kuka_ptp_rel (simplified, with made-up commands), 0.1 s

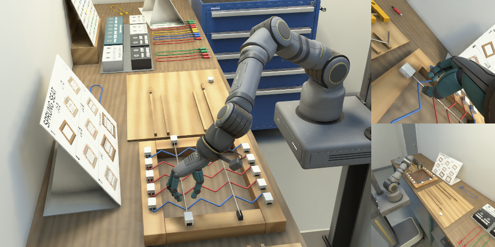R joints -15 54 46 74 -81 56 84, 532 358 76, 3 1 -100, 100 2 3, 22, tips 14 22 104, 20 56 105, 6 56 105. Torso joints 575. Base. Camera 619 1151 743, -10 -86 -51, -99 12 -2

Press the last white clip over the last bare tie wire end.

PTP_REL {A1 4.12, A2 -3.43, A3 0.31, A4 5.47, A5 0.20, A6 -2.65, A7 0.72}
GRIP(29.8)
